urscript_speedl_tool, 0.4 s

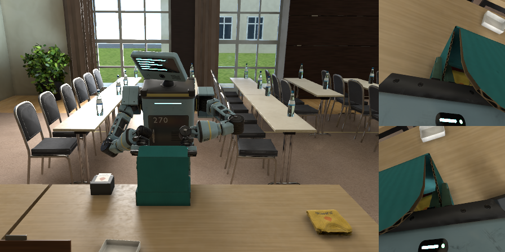R -270 730 1644, -7 74 -66, -99 0 10, 3. L -4 734 1645, 8 74 -67, -99 0 -12, 3. Base. Camera 941, 0 29 96, 100 -1 0

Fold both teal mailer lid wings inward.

speedl(in_tool([-0.005, 0.001, -0.001, 0.01, 0.04, -0.01]), a=5) # right
rq_move(245) # right
speedl(in_tool([-0.005, -0.002, -0.001, -0.01, 0.02, 0.00]), a=5) # left
rq_move(245) # left
set_base([0.000, 0.000, 0.000])
